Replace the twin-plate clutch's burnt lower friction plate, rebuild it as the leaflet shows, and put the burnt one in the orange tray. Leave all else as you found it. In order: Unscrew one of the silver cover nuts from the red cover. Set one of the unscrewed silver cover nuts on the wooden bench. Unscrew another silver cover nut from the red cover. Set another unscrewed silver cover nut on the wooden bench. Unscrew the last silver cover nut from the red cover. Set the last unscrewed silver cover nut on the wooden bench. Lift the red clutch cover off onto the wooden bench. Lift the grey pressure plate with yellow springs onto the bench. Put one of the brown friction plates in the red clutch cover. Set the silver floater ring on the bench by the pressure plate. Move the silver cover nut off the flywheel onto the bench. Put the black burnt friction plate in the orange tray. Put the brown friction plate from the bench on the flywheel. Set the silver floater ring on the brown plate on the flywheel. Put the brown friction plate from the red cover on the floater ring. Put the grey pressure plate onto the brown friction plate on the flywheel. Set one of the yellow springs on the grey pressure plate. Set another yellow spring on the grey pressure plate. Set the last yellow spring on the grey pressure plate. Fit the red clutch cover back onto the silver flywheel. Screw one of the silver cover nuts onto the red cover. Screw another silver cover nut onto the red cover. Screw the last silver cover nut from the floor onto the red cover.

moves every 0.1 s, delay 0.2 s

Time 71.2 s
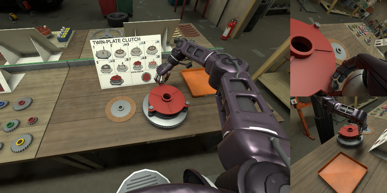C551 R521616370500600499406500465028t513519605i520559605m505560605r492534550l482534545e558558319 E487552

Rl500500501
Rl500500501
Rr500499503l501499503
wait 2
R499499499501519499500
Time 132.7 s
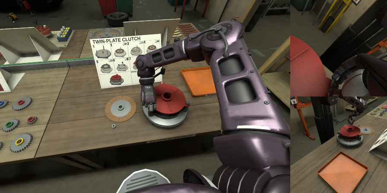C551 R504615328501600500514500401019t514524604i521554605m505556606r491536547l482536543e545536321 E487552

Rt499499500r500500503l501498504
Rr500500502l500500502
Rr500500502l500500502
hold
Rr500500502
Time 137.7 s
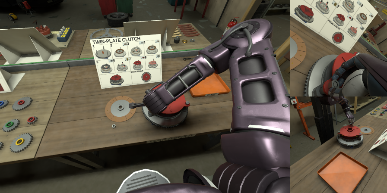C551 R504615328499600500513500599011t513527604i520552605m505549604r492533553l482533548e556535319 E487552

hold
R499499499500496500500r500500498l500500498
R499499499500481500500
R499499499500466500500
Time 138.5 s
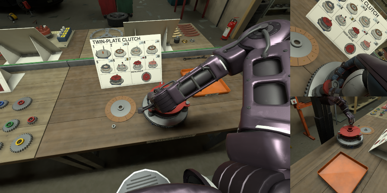C551 R504615328500600499467500594011t513527604i521551605m505549605r492533549l482533544e572536312 E487552

R499500498500456500500e524508484
R499500498499459501500m500495498r500501499l500501500e509494492
R499500498499466501500e496482499
R499499498500474501500e485472505
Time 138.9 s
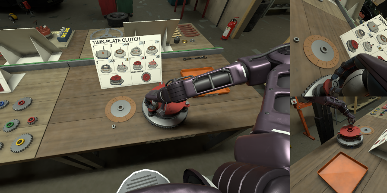C551 R504616328501600499417501556011t512528604i521552605m505549605r492534548l482534543e582540305 E487552

R499499498500479500500e481473507
R499500499501480499500t504511496r499501500e491491505
R499500499501475499500e508521500
R500500498500470500500e514538498
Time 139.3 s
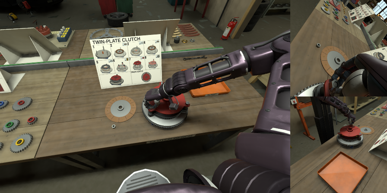C551 R504616328500600499403500526010t512528604i521552605m505550605r492535547l482535543e577531307 E487552

R500499498499465501500
R500499498500460500500
R500499498500457500500
R500500498500456500500e476511516
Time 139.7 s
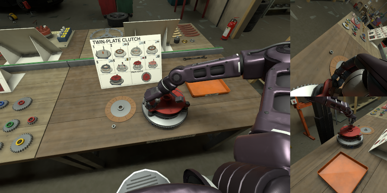C551 R504615328500600499402500480010t513528604i521552605m505549605r491536547l482535543e578544309 E487552

R500500498500456500500e471506517
R500500498501456500500e467499517
R500500498501456500500e467499515
R500500498501456499500e464494514
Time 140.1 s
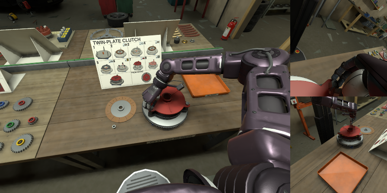C551 R504616328500600499432500427010t513527604i521552605m505549605r491536547l482535543e568547315 E487552

R501500498500456499500e460486513
R501500498500456499500e454475511
R501500499500462499500e458472506
R501499499501479499500e475482502
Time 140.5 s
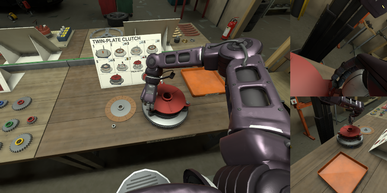C551 R504615328500600500480500402010t513527604i521551605m505549605r491536547l482535543e557544320 E487552

hold
hold
R501499500
R501498500
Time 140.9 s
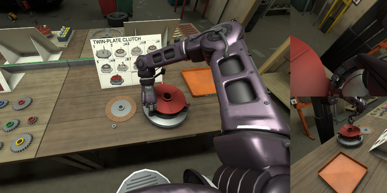C551 R504615328501600500515500401011t513527604i521551605m505549605r491536547l482535543e546537322 E487552

R501497499
hold
hold
R500499499
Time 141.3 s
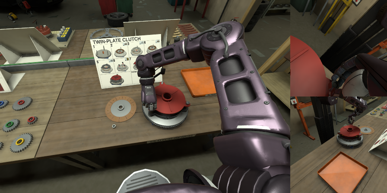C551 R504615327501600500515500401011t513527604i521551605m505549605r491536547l482535543e545537321 E487552

R500501500
Ri497491497
hold
hold
Rt502506498i500495498m500498499
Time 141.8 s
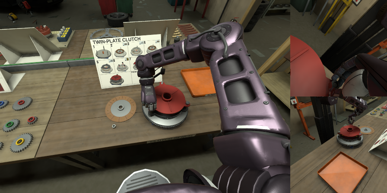C551 R504615328501600500515500401011t513527604i520551605m505549605r491536547l482535543e545537322 E487552

Rt500499500i501500500m500499500
Rt500498500i501502500m500502500
Rt500496500i500504500m500505500
Rt500492500i500508500m500511500r500500501l500500501
Rt500494501m500512500r500499504l500500503
Ri500504500m501508500r500499503l500499503
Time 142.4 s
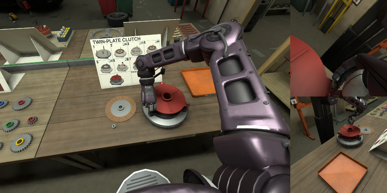C551 R504615328501600500515500401018t513524604i520555605m505552605r491536547l482535543e545537322 E487552

Rm501502500r500499505l501497503
Rm500499500l501498503
Rm500498500r500499504l501499503
Rr500500502
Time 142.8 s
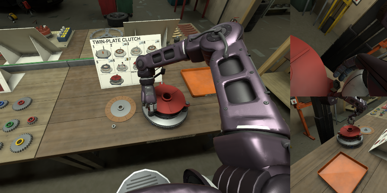C551 R504615328501600500514500401030t512518605i520560605m505561605r491534553l482533547e545537322 E487552

hold
Rr500500501l500500501
R499500498500503500500
R499500498500519500500e512498498
R499500499500537500500e528502495
R500499499500547500500e544512491
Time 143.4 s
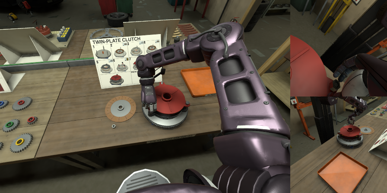C551 R504615328501600500513500401029t512518605i520560605m505560605r491534555l482533550e545537322 E487552

R500499499500549501500e552521487
R500499499500550501500e551518483
R500499499500549500500e545508481
R499499499500549500500e537501481
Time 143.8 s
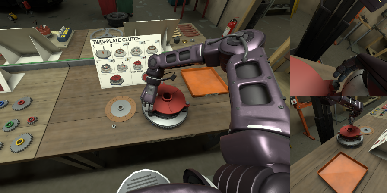C551 R504616328501600500456500410029t512518605i520560605m505560605r491534556l482533550e560541318 E487552

R499498499501549500500e534497480
R499500499501549500500e529496481
R499499499501546500500e519487486
R499499499500540501500
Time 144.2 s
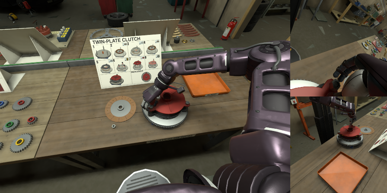C551 R504615328501600500405501468029t512518605i520560605m505560605r491534556l482533550e578542309 E487552

R498498498500533501500e504484494
R498499497499528501500e508502494
R498500497499531500500e517525491
R500501499500539499500e516536492
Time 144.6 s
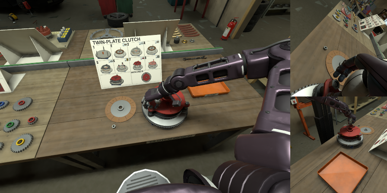C551 R504616328501600499401501517029t512518605i520560605m505560605r491534556l482533550e580537307 E487552

R501501501501546499500
R499498502502548500500
R498499501501549501500e481515514
R498500501501549500500e470506522
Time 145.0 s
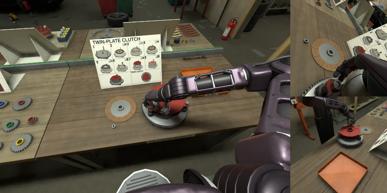C551 R504616327501600498423502563029t512518605i520560605m505560605r491534556l482533550e584548304 E487552

R497500499500548500500
R497500499500542499500
R499500499500537499500e429433526
R502498502501529498500e440441514
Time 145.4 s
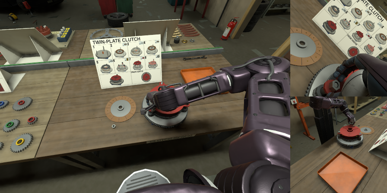C551 R503616327498600499488501599029t512518605i520560605m505560605r491534556l482533550e568548315 E487552

R502498501501516498500e468472504
hold
hold
hold
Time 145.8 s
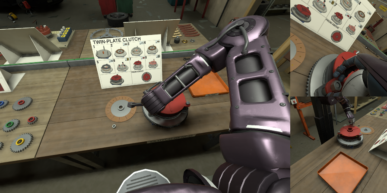C551 R504615328498600500520500598029t512518605i520560605m505560605r491534556l482533550e554532319 E487552

Rt500506500i500495500m500494500
Rm500490500
Rt500506500i500495500m500495500
Rt500506500i500495500m500495500
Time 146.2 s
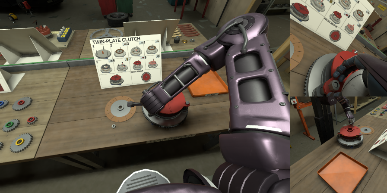C551 R504615328499600500520500598024t512521605i520558605m505557605r491534556l482533550e553532319 E487552

Rt500501500i500498500m500499500
Rt500505498i499498499m500497499r500500499l500500499
Rt501510497i499497499m500496498r500500497l500500498
Rt501506498i500499499m500498499
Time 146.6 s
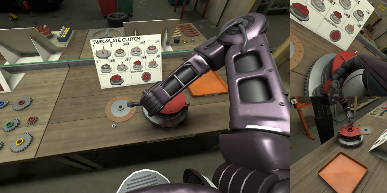C551 R504615328499600500520500598015t513525605i520553605m505551605r491534555l482533550e552532319 E487552

Rt501507498i500498500m500497499l501500498
Rt501508498m500496499r500500498l501501498
Rt501509497i499497499r500500498
Rr500500498l500500498
Rt502510497i499496499m499495498r500500498l500500498
Rr500500498
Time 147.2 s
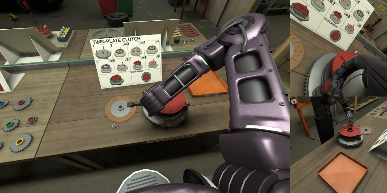C551 R504615328499600500520500598012t512526604i520551605m506550605r491534551l483533546e552532319 E487552

R499500500500491500500t502511497r500501498l500501498
R499500500500475500500r500501498
R499499499500462500500t502512497e537500488
R499499499500456500500t501513496i500495498m500495498r500501499l500501499e549510483
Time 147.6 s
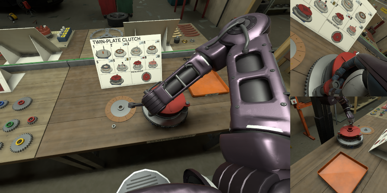C551 R504615328499600500511500599012t513526604i519551605m505549605r491534549l482534544e554532319 E487552

R499499499500456500500t500513496r500501499e553519479
R499499499500457500500e548521477
R499499499500456500500r500501499e539517477
R499500499500456500500i499494498e526508483
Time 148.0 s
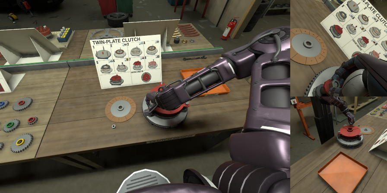C551 R504616328500600499453501588011t513527604i520551605m505549605r492535548l482535543e570536312 E487552

R499499499500461501500e513500490
R498499499500469501500e500489498
R498500499500474501500e489478503
R499499498500477500500e481471506
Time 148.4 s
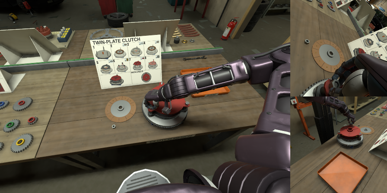C551 R504616328500600499410501545011t512527604i520551605m505550605r492536547l482535543e581538306 E487552

R499499499501479499500e485480506
R499499500501480499500e499503502
R499499499500480500500e511524498
R499499498500480501500e513532497
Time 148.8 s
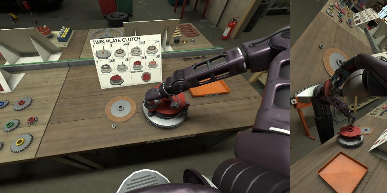C551 R504616328501600500401501516010t512527604i520551605m505549605r492536547l482535543e577532308 E487552

R499500499500477500500e509532499
R499500499500469500500
R499500498500466500500
R498499498500477501500
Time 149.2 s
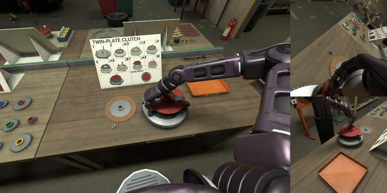C551 R504615328501600499401501488010t512527604i520551605m505549605r492536547l482535543e580540307 E487552

hold
hold
R499499498
R500498499500500499500
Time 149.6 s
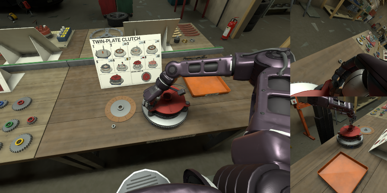C551 R504615328500600499408500462010t512527604i520551605m505549605r492536547l482535543e578546309 E487552

R499497499
hold
Rt502510497m500496498
R499499499t501508498i499496499m500497499
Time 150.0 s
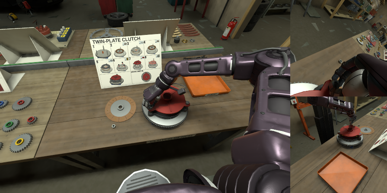C551 R504614328501600499408500462010t512527604i520551605m505549605r492536547l482535543e578545310 E487552

hold
hold
Rt501508498
R500497499
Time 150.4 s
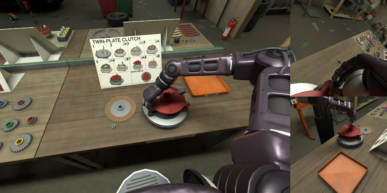C551 R504614328501600499408500462011t512527604i520551605m505549605r492536547l482535543e577545310 E487552

R500494499
R499492499
R499492498
R499492499
R499491499
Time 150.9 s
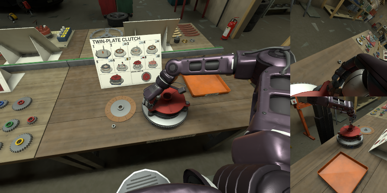C551 R504612328501600499408500462011t513527604i520551605m505549605r492536547l482535543e578545309 E487552

R490490495500503500500
R473489488500508500500e489487506
R460492482500512500500e478481512
R455497479500512500500
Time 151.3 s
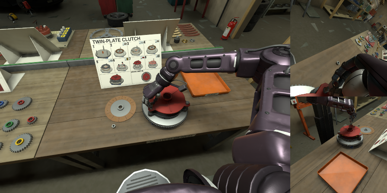C551 R501608327500600499406500465011t513527604i520551605m505549605r492536547l482535543e576541310 E487552

R455504478500512500500t500509498i499494498
R457512480500513500500t501510497i499493498m500496498e460489515
R458517481500514500500t501512496i499493497m500495497e460501515
R459519480500512501500e463515514
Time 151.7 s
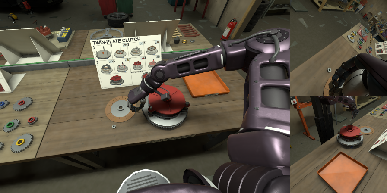C551 R484609319501600499402501482011t512527604i520551605m505549605r492536547l482535543e562535317 E487552

R459521480501512501500m500495498e466528513
R460526482501512501500t501511497
R464531485501511501500
R471537488
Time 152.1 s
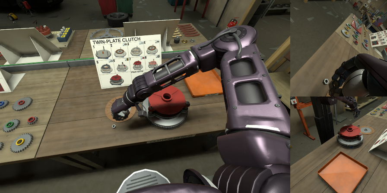C551 R467617311501600499400501499010t512527604i520551604m505549605r492536547l482535543e547545322 E487552

R479543491
R486546494
R492541497
R498526498
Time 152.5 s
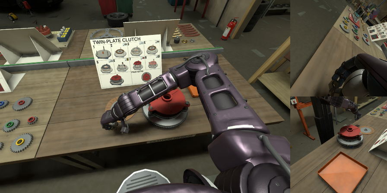C551 R457630307500600499400500506010t512527604i520551604m505549605r492536547l482535543e539559323 E487552

R500514499
R500510500t500507498i499495499m501498499
R500508500
hold
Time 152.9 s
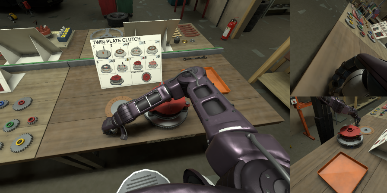C551 R455642307500600499400500506010t512527604i520551604m505549605r492536547l482535543e537569321 E487552

Rt501508498
hold
hold
Rt500504499i499498499m500499499
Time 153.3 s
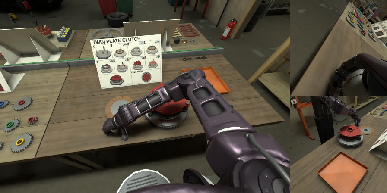C551 R455644307500600499400500506011t512527604i520551605m506549605r492536547l482535543e537571320 E487552

R499500499t499500500i500499500m499500500
Rt500498500i500502500m500502500
Rt500496500i500504500m500504500
Rt500492500i500509500m501510500r500500501l500500501
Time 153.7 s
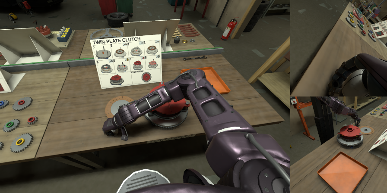C551 R455644307500600499400500506013t512526605i520552605m505550605r492536547l482535543e537571320 E487552

Rm500509500r500500503l501498502
Rt501496500i500504501r500499503l500498504
Ri500501500r500498505l500499503
Rr500499503
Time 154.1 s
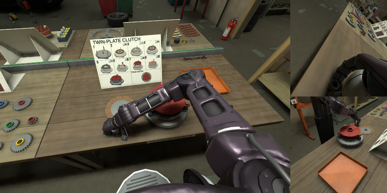C551 R455644307500600499400500506029t512519605i520560605m506559605r492536549l482534544e537571320 E487552

Rr500500503l500500501
Rr500500502l500500501
Rl500500501
Rr500500501l500500501
Rr500500501l500500501
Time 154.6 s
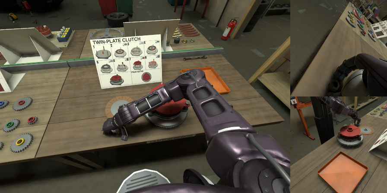C551 R455644307500600499400500506030t513518605i520560605m506561605r492535554l482533548e537571320 E487552

Rr500499501l501500502
R499499499
R500494498
R500488498e500489503
R500485499
R500482499
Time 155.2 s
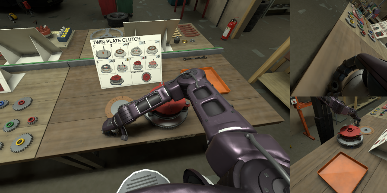C551 R455643306500600499400500506030t513518605i520560605m506561605r492534555l482533550e537570320 E487552

R507472502500503500500
R514461504500505500500
R519455506500507500500
R519454507500507500500e523464500
